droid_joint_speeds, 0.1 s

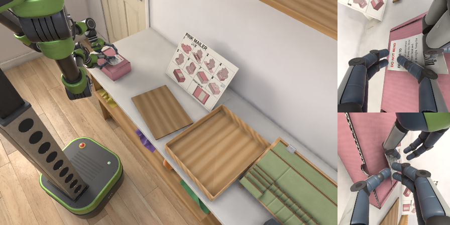R joints -49 6 80 -20 -76 65, 515 59 99, 86 -19 -47, 45 -11 88, 1, tips 0 -14 144, 12 4 145, -12 4 145. L joints 0 18 63 30 -96 -42, 588 61 92, 32 -78 -54, -74 15 -66, 16, tips 0 15 144, 12 -18 147, -12 -18 147. Torso joints 731. Base. Camera -268 -845 1089, 52 29 -80, 53 -85 4

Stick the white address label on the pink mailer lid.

[0.00, 0.00, 0.00, 0.00, 0.00, 0.00, 0.86, 0.000, -0.069, 0.010, 0.000, 0.089, 0.010, 0.000, 0.099, 0.010, 0.00, 0.00, 0.00, 0.00, 0.00, 0.00, 0.73, 0.000, 0.010, 0.000, 0.000, 0.000, 0.000, 0.000, 0.000, 0.000, 0.000, 0.000, 0.000, 0.00]
